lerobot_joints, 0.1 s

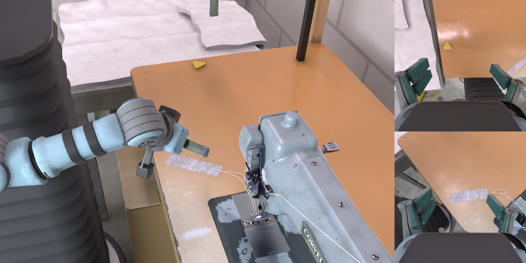R joints 2 10 102 44 -78 -46, 400 -129 846, 37 56 -74, 77 -64 -9, 109. L joints 63 0 42 0 -106 0, 552 212 977, 0 0 -100, 0 -100 0, 120. Torso joints 409. Camera 269 -779 1442, 19 73 -65, 97 -25 0
{"right_j1.pos": 1.5, "right_j2.pos": 9.6, "right_j3.pos": 101.9, "right_j4.pos": 43.7, "right_j5.pos": -77.9, "right_j6.pos": -45.8, "right_grip.pos": 91, "left_j1.pos": 63.3, "left_j2.pos": 0.0, "left_j3.pos": 42.2, "left_j4.pos": -0.1, "left_j5.pos": -105.5, "left_j6.pos": 0.0, "left_grip.pos": 100, "t1.pos": 409.1}

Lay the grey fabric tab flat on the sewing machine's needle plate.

{"right_j1.pos": 4.2, "right_j2.pos": 7.7, "right_j3.pos": 95.2, "right_j4.pos": 42.6, "right_j5.pos": -75.4, "right_j6.pos": -49.2, "right_grip.pos": 67, "left_j1.pos": 63.4, "left_j2.pos": 0.0, "left_j3.pos": 42.1, "left_j4.pos": -0.1, "left_j5.pos": -105.5, "left_j6.pos": 0.0, "left_grip.pos": 100, "t1.pos": 409.1}
